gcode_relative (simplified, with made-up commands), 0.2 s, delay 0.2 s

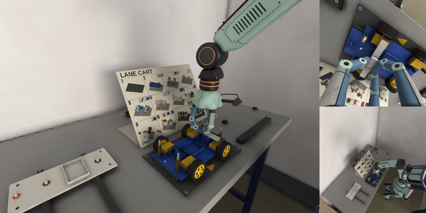R 375 -79 80, 0 -1 -100, 38 92 -1, 9, tips 0 -15 146, 5 10 142, -5 10 142. Base. Camera 282 426 360, 44 -82 -37, -88 -47 0

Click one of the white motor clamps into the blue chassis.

G91 G1 X-0.5 Y-0.6 Z-4.7 A-0.4 B1.4 C0.0 S32.3
